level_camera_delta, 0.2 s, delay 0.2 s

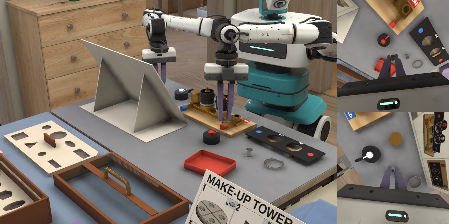R -57 763 1921, 0 100 0, -99 0 -16, 14. L 155 682 1467, -4 98 -21, 100 5 4, 14. Base. Camera 791, -1 41 91, 100 3 0

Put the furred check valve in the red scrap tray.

R500500500500500500496 L473518432486531500495 B500500500
